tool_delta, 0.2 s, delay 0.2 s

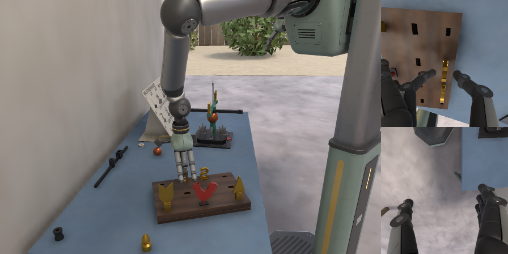R 487 176 1610, 0 100 0, -99 0 16, 126, tips 0 -75 145, 23 74 147, 0 74 147, -23 74 147. L -40 524 922, 1 100 -6, -20 6 98, 34, tips 0 27 145, 23 -103 129, 0 -25 147, -23 -98 133. Base. Camera 609, -1 36 93, 100 2 0

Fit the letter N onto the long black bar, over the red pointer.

R500500500 L500500511500500500498t500499500i500500500m500500500r500497497 B500500500
